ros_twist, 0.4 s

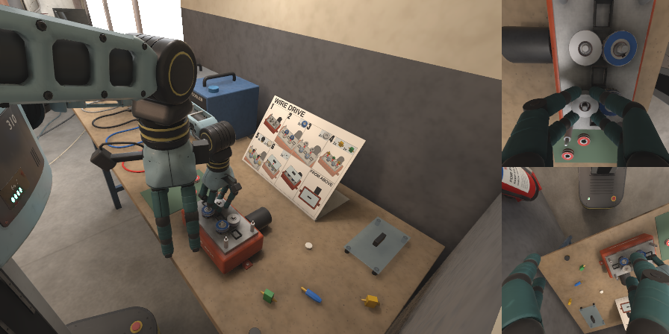R 379 -158 1150, 0 0 -100, 0 100 0, 112, tips 19 -66 131, 19 66 131, -19 66 131, -19 -66 131. L 491 81 921, 0 0 -100, -92 -39 0, 9, tips 18 12 130, 19 -13 130, -19 -15 130, -19 15 130. Base. Camera 388 -466 1456, 27 76 -58, 95 -29 6

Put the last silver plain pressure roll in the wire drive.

right_twist: {linear: {x: 0.000, y: 0.000, z: 0.000}, angular: {x: 0.00, y: 0.00, z: 0.00}}
right_gripper: {position: 0.112}
right_thumb: {thumb_x: 0.000, thumb_y: 0.000, thumb_z: 0.000}
right_index: {index_x: 0.000, index_y: 0.000, index_z: 0.000}
right_middle: {middle_x: 0.000, middle_y: 0.000, middle_z: 0.000}
right_ring: {ring_x: 0.000, ring_y: 0.000, ring_z: 0.000}
left_twist: {linear: {x: 0.000, y: 0.002, z: -0.010}, angular: {x: 0.00, y: 0.00, z: 0.00}}
left_gripper: {position: 0.000}
left_thumb: {thumb_x: 0.000, thumb_y: 0.000, thumb_z: 0.000}
left_index: {index_x: 0.000, index_y: 0.000, index_z: 0.002}
left_middle: {middle_x: 0.000, middle_y: 0.000, middle_z: 0.000}
left_ring: {ring_x: 0.000, ring_y: 0.000, ring_z: 0.000}
cmd_vel: {linear: {x: 0.000, y: 0.000}, angular: {z: 0.000}}
